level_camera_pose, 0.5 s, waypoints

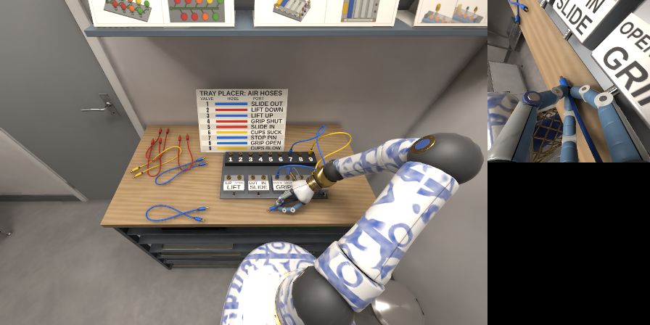R 141 708 371, -70 69 -17, 67 72 17, 4, tips 0 -10 147, 7 7 147, -8 7 148. Base. Head 0 50. Camera 734, 0 77 64, 100 0 0
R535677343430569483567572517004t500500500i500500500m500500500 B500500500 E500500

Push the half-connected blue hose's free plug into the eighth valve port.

R534672343441580486577561519000t500511492i497488498m504489495
